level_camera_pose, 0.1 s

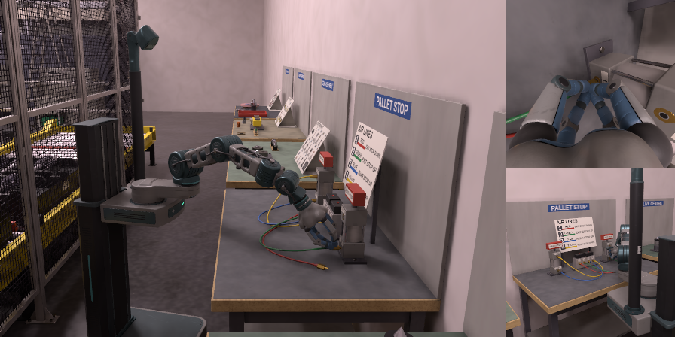R 280 618 1435, 60 79 -10, 44 -43 -79, 6, tips 0 -15 157, 7 0 157, 0 10 158, -10 0 158. Base. Camera 670, 0 24 97, 100 -1 0
R570654609560579490544457421006t500500500i500500500m500500500r500500500 B500500500

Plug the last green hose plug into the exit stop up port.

R571654609561579490544456421000t500530478i459500462m500455459r545500459
